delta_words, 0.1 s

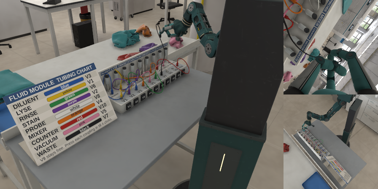R 119 445 1374, -82 40 40, -35 -92 19, 14, tips 0 30 105, 7 4 149, -7 4 149. Base. Camera 1625, 0 54 84, 100 0 0

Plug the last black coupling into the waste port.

R left 20 down 31 near 18 tipaway 0 close 14t500500500i490495494m510495493 B500500500
